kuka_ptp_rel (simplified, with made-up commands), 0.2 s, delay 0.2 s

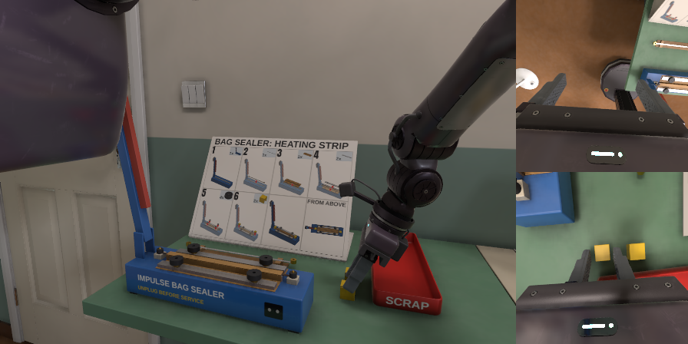R joints 87 67 -121 90 -46 21 26, 448 -324 38, 1 42 -91, 100 -2 0, 34. L joints 138 44 -130 97 -84 32 132, 494 287 347, 0 0 -100, 0 -100 0, 110. Torso joints 778. Base. Camera -130 -349 341, 92 33 -18, 34 -94 0

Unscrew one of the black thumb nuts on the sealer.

R: PTP_REL {A1 3.56, A2 2.40, A3 1.52, A4 6.88, A5 -5.27, A6 -4.98, A7 3.32}
